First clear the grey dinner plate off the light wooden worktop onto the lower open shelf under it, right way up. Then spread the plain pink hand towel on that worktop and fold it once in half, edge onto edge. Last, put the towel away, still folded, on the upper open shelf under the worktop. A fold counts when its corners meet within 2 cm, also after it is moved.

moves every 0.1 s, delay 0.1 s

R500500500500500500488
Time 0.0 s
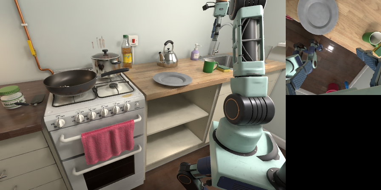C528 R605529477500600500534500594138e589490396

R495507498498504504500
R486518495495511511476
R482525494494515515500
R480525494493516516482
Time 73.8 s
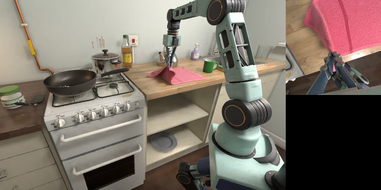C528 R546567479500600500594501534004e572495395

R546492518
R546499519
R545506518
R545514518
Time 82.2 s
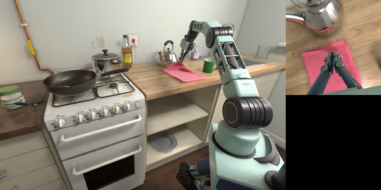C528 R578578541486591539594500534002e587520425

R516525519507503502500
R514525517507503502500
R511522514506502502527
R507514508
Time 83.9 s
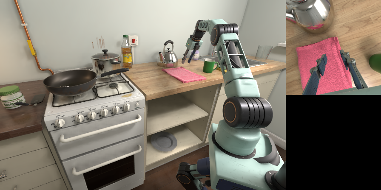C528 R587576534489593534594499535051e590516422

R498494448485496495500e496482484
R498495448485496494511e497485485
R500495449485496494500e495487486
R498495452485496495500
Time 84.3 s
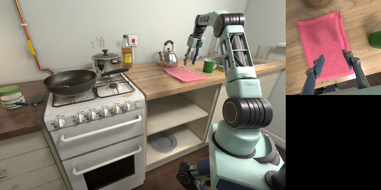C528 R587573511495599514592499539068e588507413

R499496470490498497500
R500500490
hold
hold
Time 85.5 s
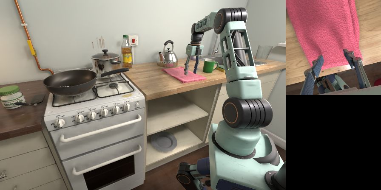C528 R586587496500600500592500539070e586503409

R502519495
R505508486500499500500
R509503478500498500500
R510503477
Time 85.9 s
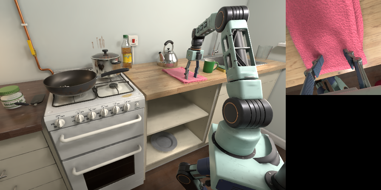C528 R587593492500600501592500540070e586502408

R510503476499498500500
R510503476
R508493481
R505475488500501501500
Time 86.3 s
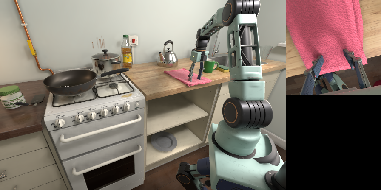C528 R592592483500600501591500542070e588496399

R504470492503505506500
R506479489506510511500
R508490485508514515500
R508493483510515517500
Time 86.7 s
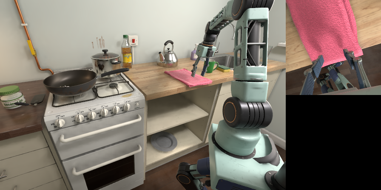C528 R594583478488599508594508533070e590491390

R508494483510515517500
R508496484509515517500
R508498485508515518500
R508500486507514518500
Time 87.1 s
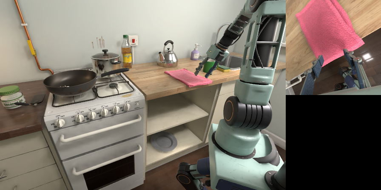C528 R598580471467590528594530513070e594485375

R508503488506514519500
R508506489505513520500
R508508490503512521500
R507510492502511521500
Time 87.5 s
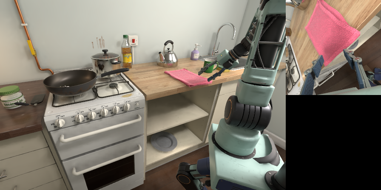C528 R602582466450575544582556497070e597484370

R507512493502511522500
R508514494501510523500
R509516495500509523500
R508517496500509523500e534518527
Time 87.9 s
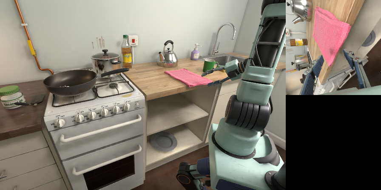C528 R605588463436554554557581487070e604487377

R508517495501509523500
R509517495501509524500
R507513497500507518500
R503506498500504509500
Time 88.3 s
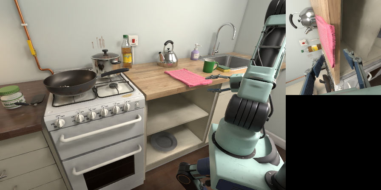C528 R609596461429530564524595482070e620497390

hold
hold
hold
hold
hold
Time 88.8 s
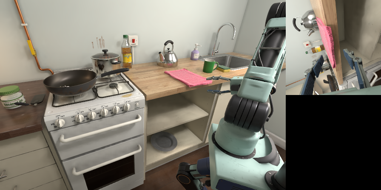C528 R610596460430527566520596481070e623499392

R499500500
hold
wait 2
R494501506
R488502512
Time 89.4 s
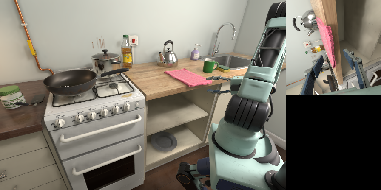C528 R609596460430527566520596481070e623499392

R485503515
R486502514
R486502514
R487502513500500500476
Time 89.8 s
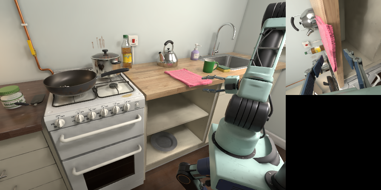C528 R604597466430527565520596481070e621500394

R492501508
R498500502500500500460
R501499499500500500460
R501498499500500500460
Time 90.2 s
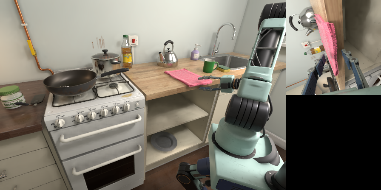C528 R600598470429527565520596481052e620500396

R500498499500500500462
R500499498
hold
hold
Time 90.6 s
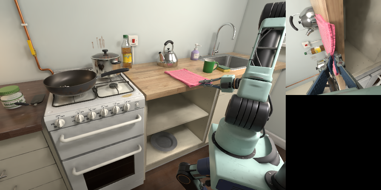C528 R600597469429527565520596481005e619500395

hold
R499489502492500496500
R498478503485500493500
R498473503483500491500
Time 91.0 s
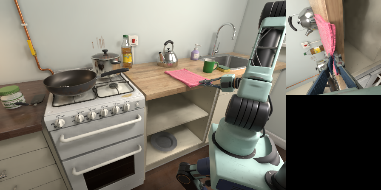C528 R600595469430531564521595477005e617497393

R499475504483500492500
R499474504483500492500
R499474503483500492500
R499473503483500492500
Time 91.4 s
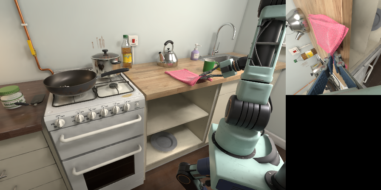C528 R599583471435555553533583454005e604488380

R500472502483500492500
R501470498483501492500
R503467495484501493500
R505463491484501493500
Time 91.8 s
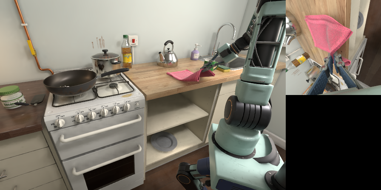C528 R599571472443574536542564436005e598486375

R506460487484500493500
R507456483484500493500
R509454481484500494500
R510453479484500494500
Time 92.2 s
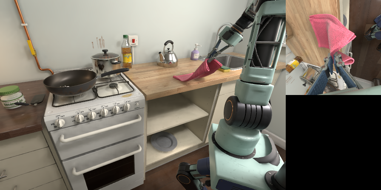C528 R602552466453586518548542423005e596485375

R509457480486500494500
R505474488491500497500
hold
hold
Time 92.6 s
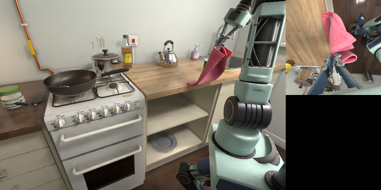C528 R605535459461592502551523417005e596487379

R499501500
hold
R500502500
R500507500e502506500
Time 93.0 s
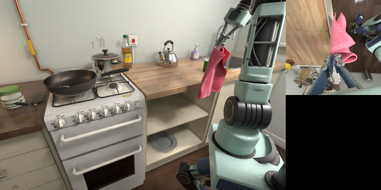C528 R605535459460592501551523417005e597487379

R500513500e502514500
R500517500e501519500
R499522500e500520500
R500526500499500499500e499520499
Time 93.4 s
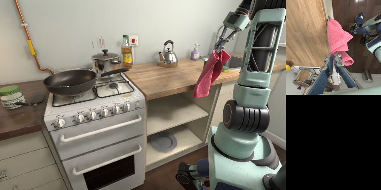C528 R605540459460591501551523417005e597492379

R500524500e500520500
R500520500e500520500
R501519500e500520500
R501519500e500520500
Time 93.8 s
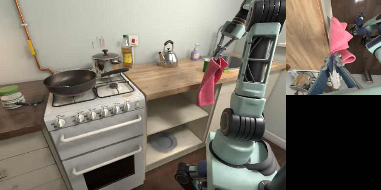C528 R605551459460592500551522417005e597501379

R500519500e500520500
R500519500e499520500
R500519500e499520500
R500520500e500520500
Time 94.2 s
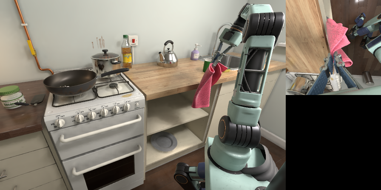C528 R605560459460592500551522417005e597509379

R500520500e500520500
R500519500e500520500
R500518500e500520500
R500518500e500520500
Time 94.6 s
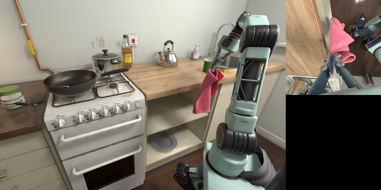C528 R605568459460592500551522417005e597518379

R500519500e500520500
R500519500e500520500
R500517500e500520501
R500512500e500519501
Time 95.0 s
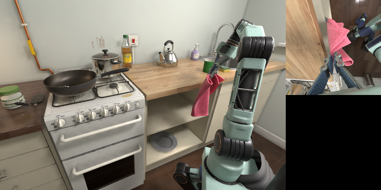C528 R605577459460592500551522417005e597527379

R500506500e500512501
hold
hold
hold
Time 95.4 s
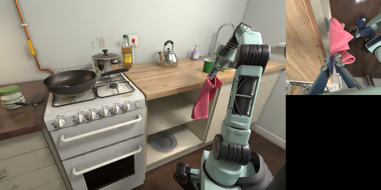C528 R605580459460592500551522417005e597532379

hold
hold
hold
R501501500
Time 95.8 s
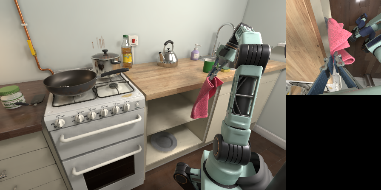C528 R605580459460592500551522417005e597532379

R501504501
R502509502500501500500
R503514503
R505519503501501500500e506500497
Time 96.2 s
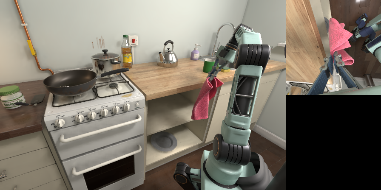C528 R605582459460592500550522417005e597532379

R506524504501502500500e509500496
R507527504501502500500e509500496
R506532504501501500500e509500497
R506534502501501500500e510500497
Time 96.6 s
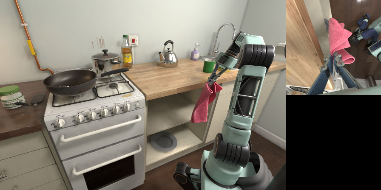C528 R608592461459591503548524416005e601532378

R505534501501502500500e511500496
R505535500502501500500e512501495
R504535499e514502495
R502533498501501500500e515502495
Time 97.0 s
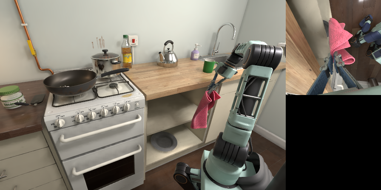C528 R610608461459591505547526416005e606532377

R500530497501501501500e516502494
R499528496502500501500e518503493
R498525496502499500500e519504492
R496521496502499500500e519504493
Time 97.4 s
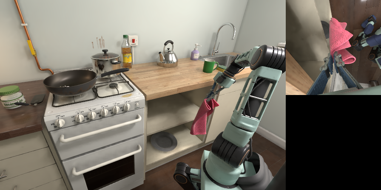C528 R611622460458590507546528416005e613534375

R495517496e519505493
R495514497501499501500e519506493
R494511497501498501500e519506493
R494507497501498501500e518506493
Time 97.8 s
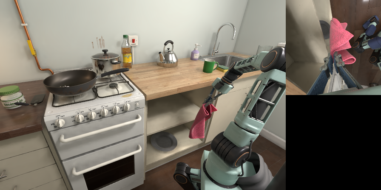C528 R609630458457590508548530417005e622536372

R495504498501499500500e515505493
R496503499501499500500e513505494
R496502499501499501500e510504496
Re506503497
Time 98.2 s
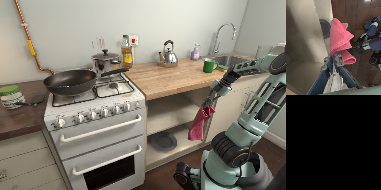C528 R606632457457590508549531419005e629538369

hold
hold
hold
hold
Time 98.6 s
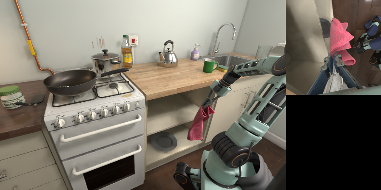C528 R606633457456589509549532419005e630539369

hold
hold
hold
hold
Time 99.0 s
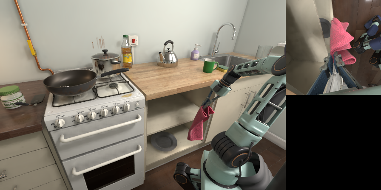C528 R606633457456589509549532419005e630539369

hold
hold
hold
hold
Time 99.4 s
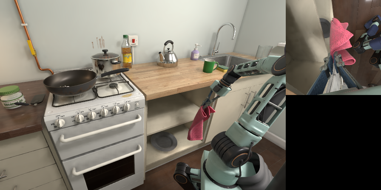C528 R606633457456589509549532419005e630539369

hold
hold
hold
hold
